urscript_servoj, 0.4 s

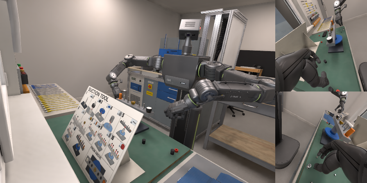R joints 93 84 -120 107 126 -55 -71, 364 -323 890, -16 5 -99, 23 97 1, 22, tips 13 22 104, 20 56 105, 5 57 105, -8 33 55, -18 33 50. L joints 67 71 -72 113 107 -57 -17, 440 210 982, -21 -15 -97, -57 82 0, 17, tips 14 -19 90, 14 -60 92, 5 -37 62, -8 -34 55, -18 -33 50. Torso joints 739. Base. Camera 998 533 1273, -66 -70 -27, -74 67 8
servoj([1.6312, 1.4584, -2.0864, 1.8647, 2.1927, -0.9553, -1.2423]) # right
rq_move(186) # right
set_thumb([0.013, 0.022, 0.104]) # right
set_index([0.020, 0.056, 0.105]) # right
set_middle([0.005, 0.057, 0.105]) # right
set_ring([-0.008, 0.033, 0.055]) # right
set_little([-0.018, 0.033, 0.050]) # right
servoj([1.1671, 1.2381, -1.2559, 1.9652, 1.8600, -0.9937, -0.2968]) # left
rq_move(202) # left
set_thumb([0.014, -0.019, 0.090]) # left
set_index([0.014, -0.060, 0.092]) # left
set_middle([0.005, -0.037, 0.062]) # left
set_ring([-0.008, -0.034, 0.055]) # left
set_little([-0.018, -0.033, 0.050]) # left
set_torso([0.739])
set_base([0.000, 0.000, 0.0000])

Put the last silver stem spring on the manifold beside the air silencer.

servoj([1.5884, 1.4450, -2.0985, 1.8364, 2.2074, -0.9238, -1.2913]) # right
rq_move(187) # right
set_little([-0.017, 0.033, 0.050]) # right
rq_move(200) # left
set_thumb([0.013, -0.019, 0.091]) # left
set_base([0.000, 0.000, 0.0001])
